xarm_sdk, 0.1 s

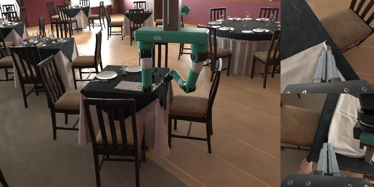R 234 205 777, -2 70 -71, 96 20 18, 2. L 385 224 761, 62 -21 -76, -34 -94 -2, 3. Base. Camera -1861 -416 1757, 85 31 -42, 33 -94 -4
right.set_servo_cartesian([233.8, 204.8, 777.1, 166.1, -43.0, 111.2])
right.set_gripper_position(19)
left.set_servo_cartesian([385.3, 223.7, 760.8, -178.6, -40.5, -21.0])
left.set_gripper_position(30)
base.move(0.0, 0.0, 0.0)

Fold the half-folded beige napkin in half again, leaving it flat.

right.set_servo_cartesian([233.5, 203.7, 785.0, 164.6, -43.4, 113.2])
right.set_gripper_position(11)
left.set_servo_cartesian([385.4, 223.8, 772.8, -178.6, -40.1, -21.5])
left.set_gripper_position(9)
